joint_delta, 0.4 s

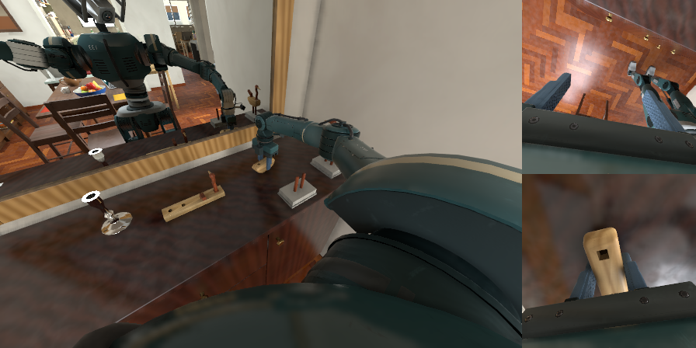R joints 68 49 -74 50 80 -81 -94, 550 -468 26, 0 0 -100, -100 -8 0, 38. L joints 99 -6 74 111 76 102 73, 288 500 277, 0 0 -100, 0 -100 0, 110. Torso joints 508. Base. Head -41 42. Camera 93 -55 523, 56 -48 -67, -65 -76 0

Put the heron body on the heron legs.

R554562494603514435559462 L498500502502503498499500 T502 E500500
